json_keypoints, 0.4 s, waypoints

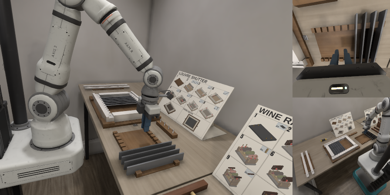R 413 -132 96, 0 11 -99, 4 -99 -11, 16. Base. Camera 127 -706 445, 41 85 -32, 91 -41 9
{"arm": {"points": [413.8, -144.4, 215.7, 412.8, -113.7, 98.3, 414.1, -149.4, 94.5]}, "base": [0.0, 0.0, 0.000]}

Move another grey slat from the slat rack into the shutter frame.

{"arm": {"points": [410.5, -184.9, 179.5, 409.7, -167.3, 59.4, 411.0, -203.2, 59.5]}, "base": [0.1, 0.0, 0.000]}
